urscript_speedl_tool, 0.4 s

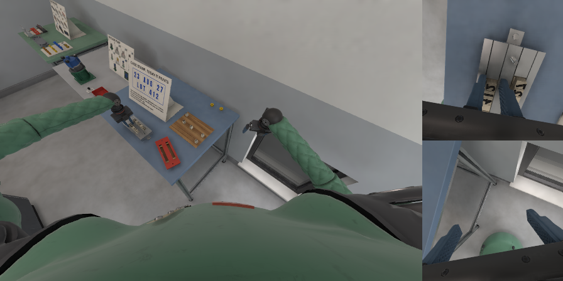R 256 692 481, -11 96 27, 99 13 -8, 110. L -557 762 603, 0 100 0, 65 0 76, 23. Base. Camera 799, 0 85 52, 100 0 0

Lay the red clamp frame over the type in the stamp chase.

speedl(in_tool([-0.001, 0.000, -0.001, 0.00, 0.00, 0.00]), a=5) # right
rq_move(0) # right
speedl(in_tool([0.000, -0.001, -0.010, 0.00, 0.00, 0.00]), a=5) # left
rq_move(201) # left
set_base([0.000, 0.000, 0.000])
